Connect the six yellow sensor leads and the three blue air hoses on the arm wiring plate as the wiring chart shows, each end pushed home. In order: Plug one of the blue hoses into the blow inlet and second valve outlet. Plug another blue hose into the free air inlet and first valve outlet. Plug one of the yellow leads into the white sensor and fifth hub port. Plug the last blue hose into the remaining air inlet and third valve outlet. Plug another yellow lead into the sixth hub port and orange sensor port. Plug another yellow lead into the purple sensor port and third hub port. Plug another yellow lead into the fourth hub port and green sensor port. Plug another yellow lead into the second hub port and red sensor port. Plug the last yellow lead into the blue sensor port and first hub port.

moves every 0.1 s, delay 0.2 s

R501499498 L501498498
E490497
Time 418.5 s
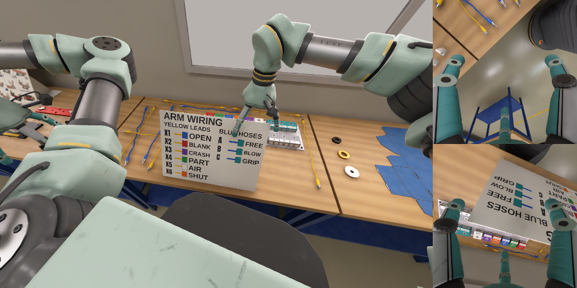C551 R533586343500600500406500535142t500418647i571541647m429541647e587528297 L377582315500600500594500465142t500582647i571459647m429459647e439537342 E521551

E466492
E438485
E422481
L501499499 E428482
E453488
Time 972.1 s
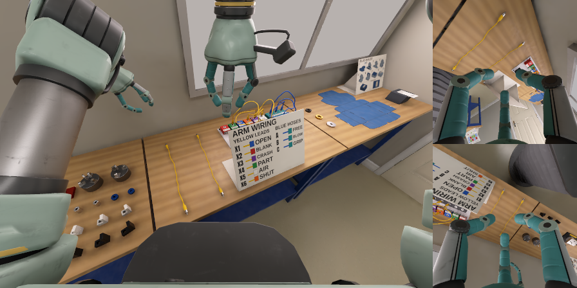C546 R509544323500600500408500462040t500472647i525514647m476514647e575493301 L430577379537591518474491596045t500531646i527485647m474484647e453509314 E500546

R501528498e499531501 L501527498e498534502
R501528498e499531501 L501527498e498534502
R501528499e499531501 L501528498e498534502
R500529499e499531502 L501528499e497534502
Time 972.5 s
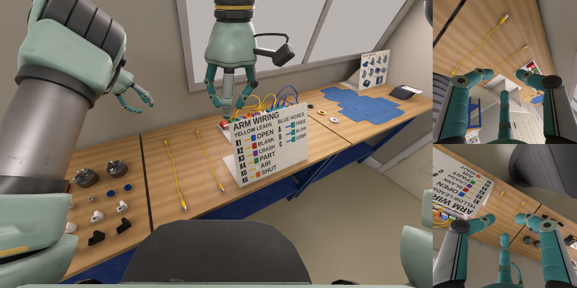C546 R509544322500600500408500462040t500472647i525514647m476514647e575494301 L430577379537591518474491596045t500531646i527485647m474484647e453510314 E500546

R500529499e499531502 L501528499e497534502
R500528499e499531502 L501528499e497533502
R500527498e499530501 L500527498e498533502
R501527498e499530501 L500526498e498533502
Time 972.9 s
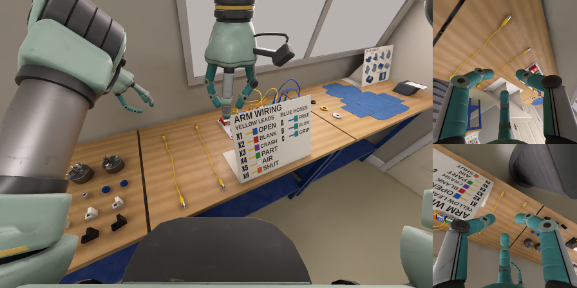C546 R509544323500600500407500462040t500472647i525514647m476514647e575495301 L430577379537591518474491596045t500531646i527485647m474484647e453510314 E500546

R501527498e499530501 L500526498e498533502
R501528498e499531501 L501528498e498533502
R501526499e498530501 L501526499e497533502
R500522499e497527499 L501522499e497531501
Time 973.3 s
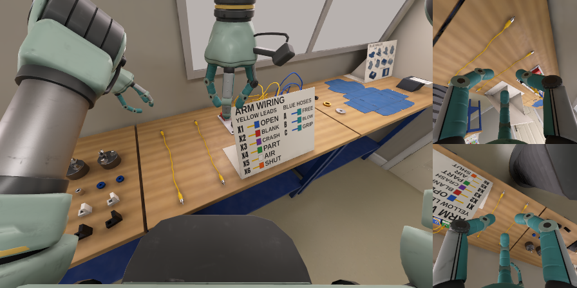C546 R509544323500600500408500462040t500472647i525514647m476514647e575494301 L430577379537591518474491596045t500531646i527485647m474484647e453510314 E500546

R500515499e497520499 L500515499e497524501
L500507498
hold
hold
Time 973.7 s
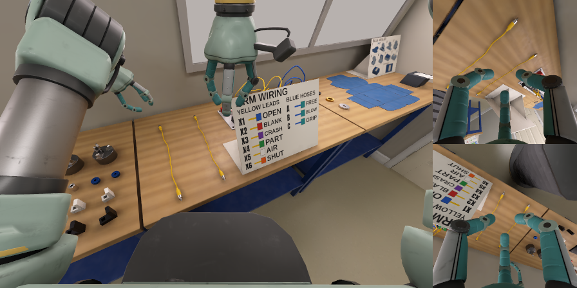C546 R509542323500600500408500462040t500472647i525514647m476514647e575493300 L430575379537591518474491596045t500531646i527485647m474484647e453510314 E500546

hold
hold
R501506499 L501502499
R500514500 L501504499
R500527500 L501509498
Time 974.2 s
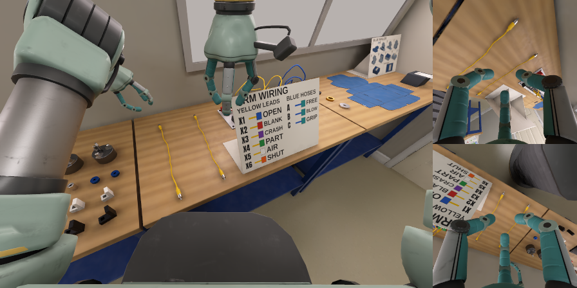C546 R509542323500600500407500462040t500472647i525514647m476514647e575494301 L430575379537591518474491596045t500531646i527485647m474484647e453510314 E500546

R500540501 L501513498
R499553502 L501517498
R499563503 L501520499
R499569504 L500522498
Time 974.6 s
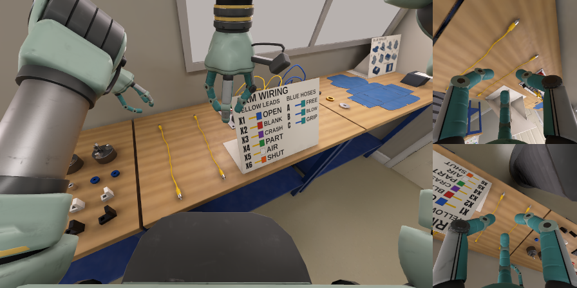C546 R508551323500600500408500462040t500472647i525514647m476514647e576499305 L430578379537591518474491596045t500531646i527485647m474484647e453511315 E500546

R499571503 L500523498
R499572503 L500523498
R499572503 L501523498
R498572503 L501523498
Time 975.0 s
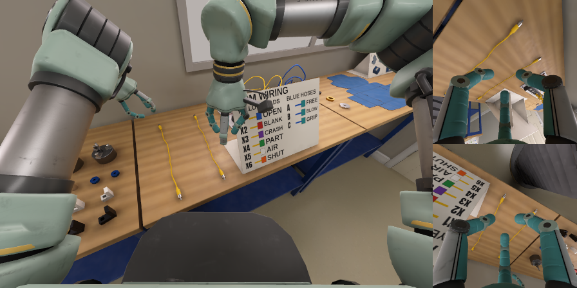C546 R508572325500600500407500462040t500472647i525514647m476514647e577512312 L430585379537591518474491596045t500531646i527485647m474484647e454515316 E500546

R498571503 L501523498
R498567502 L500521498
R499559502 L500519498
R500546501 L500514498
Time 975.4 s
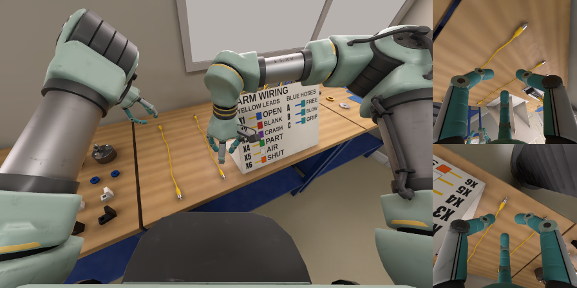C546 R507597326500600500407500462040t500472647i525514647m476514647e576526318 L430593379537591518474491596045t500531646i527485647m474484647e454519318 E500546

R500532501 L500510498
R500519500
hold
hold
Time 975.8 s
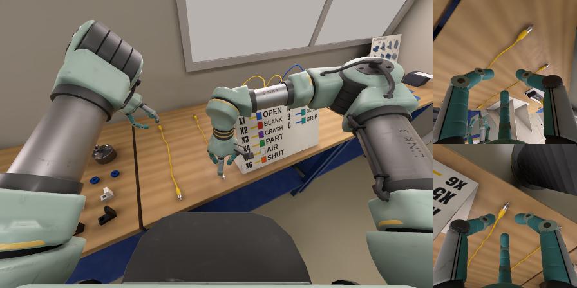C546 R507609327500600500408500462040t500472647i525514647m476514647e575534321 L430597379537591518474491596045t500531646i527485647m474484647e454521319 E500546

hold
hold
R500503498
R500507498
R501515498
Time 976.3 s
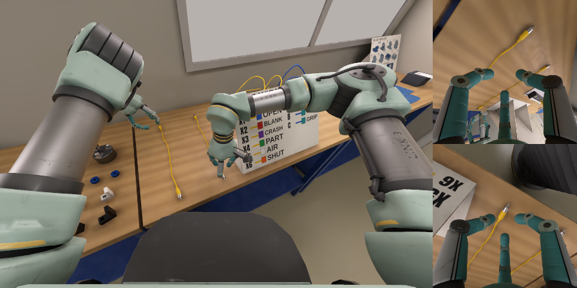C546 R507611327500600500408500462040t500472647i525514647m476514647e575535321 L430598379537591518474491596045t500531646i527485647m474485647e454521319 E500546

R501520498500499500500
R501525498
R501526498t500504500i496498500m504498500
R500523498t500505500i496497500
